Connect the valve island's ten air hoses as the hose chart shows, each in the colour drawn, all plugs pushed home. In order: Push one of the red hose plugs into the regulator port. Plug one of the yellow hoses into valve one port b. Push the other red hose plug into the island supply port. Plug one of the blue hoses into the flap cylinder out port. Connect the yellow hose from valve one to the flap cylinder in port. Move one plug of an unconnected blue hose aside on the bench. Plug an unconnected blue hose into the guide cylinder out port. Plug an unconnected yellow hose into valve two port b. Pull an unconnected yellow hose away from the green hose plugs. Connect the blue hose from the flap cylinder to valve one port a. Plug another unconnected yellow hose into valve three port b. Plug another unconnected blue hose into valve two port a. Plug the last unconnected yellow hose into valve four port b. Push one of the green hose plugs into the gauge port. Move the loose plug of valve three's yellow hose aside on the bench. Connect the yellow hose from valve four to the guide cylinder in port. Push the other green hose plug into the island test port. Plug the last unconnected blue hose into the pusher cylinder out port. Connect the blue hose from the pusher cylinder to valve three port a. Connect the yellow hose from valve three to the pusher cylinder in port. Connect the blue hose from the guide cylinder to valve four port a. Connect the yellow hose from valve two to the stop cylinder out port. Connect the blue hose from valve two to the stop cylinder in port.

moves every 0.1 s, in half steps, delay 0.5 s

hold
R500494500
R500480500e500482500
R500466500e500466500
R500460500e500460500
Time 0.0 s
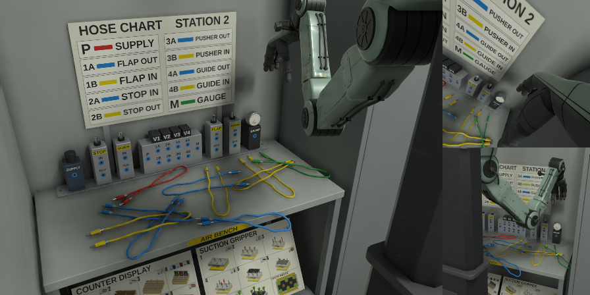C528 R548596565500600500464500593115t519487648i527625649m505626650r484626645e567602482

R499466497e499464497
R498478499e500476496
R500494500
hold
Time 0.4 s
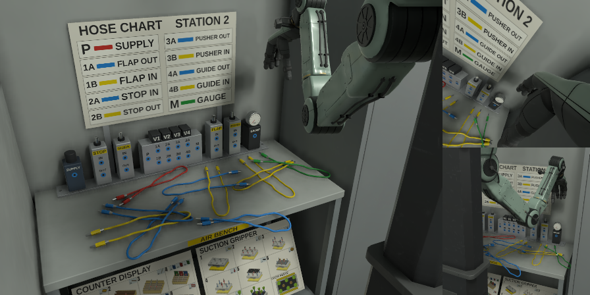C528 R548591566500600500464500593115t519487648i527625649m505626650r484626645e567598482

hold
hold
hold
Rm500499500
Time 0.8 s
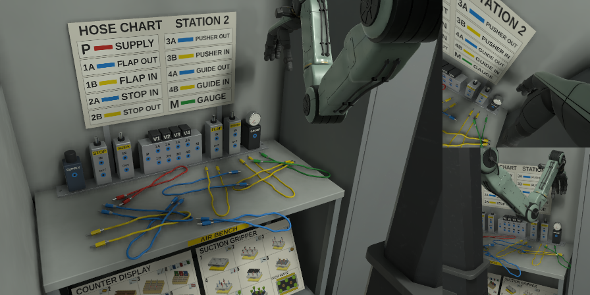C528 R548586565500600500464500593115t519487648i527625649m505626650r484626645e567593482

Ri497500500m500482499r500490501
Ri495500500m500452485r500456495
Ri494500499m502437458r502427464
Ri495500499m503451445r503440441
Ri497502499m503478459r503472448
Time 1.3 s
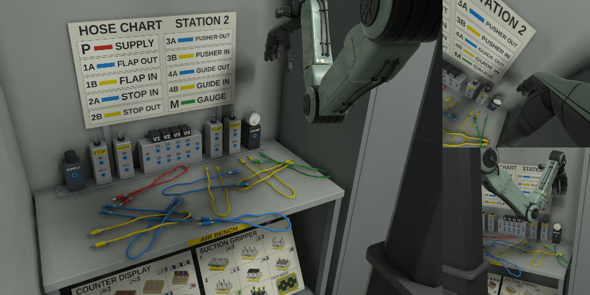C528 R548586565500600500464500593115t519487648i527625649m505626650r484626645e567593482

Rm501494482r501496472
Rm500499495r500500490
Rr500500495
Rm500500499 B500500502
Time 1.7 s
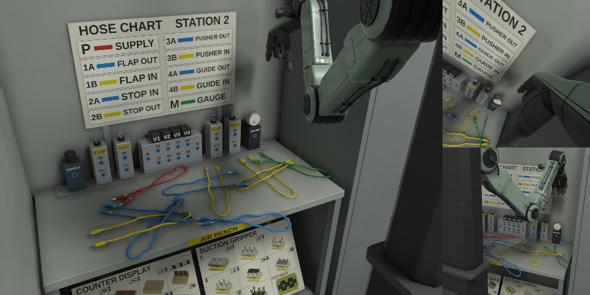C528 R548586565500600500464500593083t519487647i521621650m507558609r485552610e567593482

B500500507
B500500515
B500500523
R496500499 B500500530
